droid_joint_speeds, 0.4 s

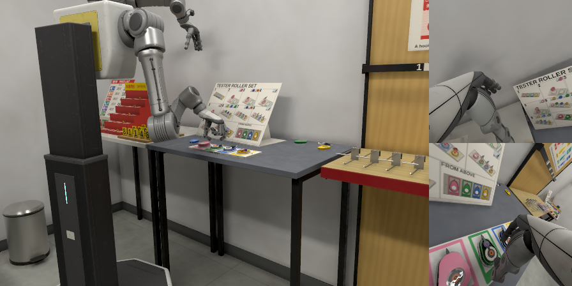R joints -11 16 -24 121 -28 -106 85, 388 -331 902, 0 0 -100, 35 -94 0, 23, tips 15 23 122, 17 78 124, 6 47 80, -11 43 71. L joints 114 37 -89 78 -95 72 -112, 675 -35 1347, 0 0 -100, -100 0 0, 104, tips 9 10 133, 25 -112 135, 6 -113 135, -11 -113 131. Torso joints 892. Base. Camera -953 -1134 1196, 84 51 -19, 51 -86 -3

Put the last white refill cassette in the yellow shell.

[0.00, 0.00, 0.00, 0.00, -0.01, 0.00, 0.00, 0.78, 0.000, 0.000, 0.000, 0.000, 0.000, 0.000, 0.000, 0.000, 0.000, 0.000, 0.000, 0.000, 0.00, 0.01, 0.00, 0.01, 0.00, 0.00, 0.00, 0.00, 0.000, 0.000, 0.000, 0.000, 0.000, 0.000, 0.000, 0.000, 0.000, 0.000, 0.000, 0.000, 0.000, -0.003, -0.186, 0.000]
